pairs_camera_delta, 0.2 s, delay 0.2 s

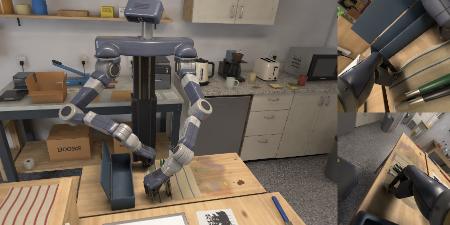R -105 264 1190, -3 90 44, 98 -6 19, 0, tips 15 39 123, 17 52 125, 6 45 63, -10 43 56, -22 42 51. L -71 349 1021, -6 90 44, 98 -3 21, 0, tips 15 -39 123, 17 -53 124, 7 -44 64, -10 -42 57, -21 -41 52. Base. Camera 777, 5 -90 -44

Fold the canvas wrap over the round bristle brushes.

R: position x=+8 y=-20 z=-8 rotation rx=-0.1 ry=-0.3 rz=+0.6 thumb thumb_x=+1 thumb_y=+9 thumb_z=-3 index index_x=+1 index_y=-8 index_z=-3 middle middle_x=+0 middle_y=+0 middle_z=+0 ring ring_x=+0 ring_y=+0 ring_z=+0 little little_x=+0 little_y=+0 little_z=+1 | L: position x=+10 y=-21 z=-8 rotation rx=-0.1 ry=+0.3 rz=-0.5 thumb thumb_x=+1 thumb_y=-8 thumb_z=-3 index index_x=+1 index_y=+7 index_z=-3 middle middle_x=+0 middle_y=-1 middle_z=-1 ring ring_x=-1 ring_y=-1 ring_z=-1 little little_x=+0 little_y=-1 little_z=+0 | base forward=+0 left=+0 turn_left=+0.0
